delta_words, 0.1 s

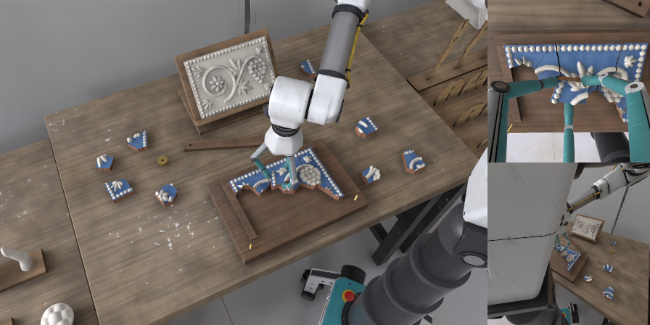R 92 907 550, 0 100 0, 100 0 -9, 39, tips 0 -25 199, 24 14 199, -22 13 199. Base. Camera 997, 0 84 55, 100 0 0

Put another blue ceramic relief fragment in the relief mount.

R left 18 near 40 ccw 11 tipleft 1 close 15t500516496i479487492m521489493 B500500500
